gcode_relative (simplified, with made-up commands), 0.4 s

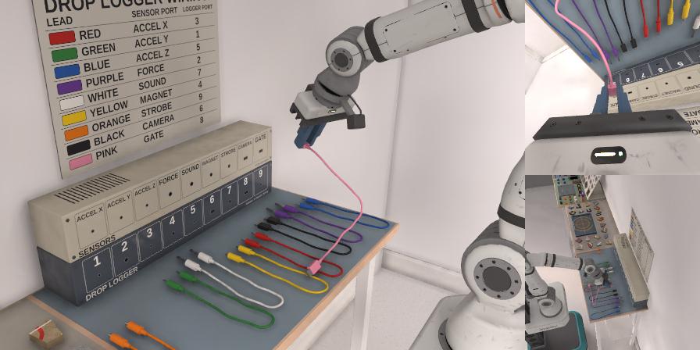R 471 -72 1015, 49 -19 -85, 36 93 0, 15. Camera -14 751 1340, 54 -75 -39, -81 -58 0

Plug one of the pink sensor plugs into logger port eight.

G91 G1 X69.4 Y0.6 Z-91.6 A1.6 B4.9 C15.3 S0.5
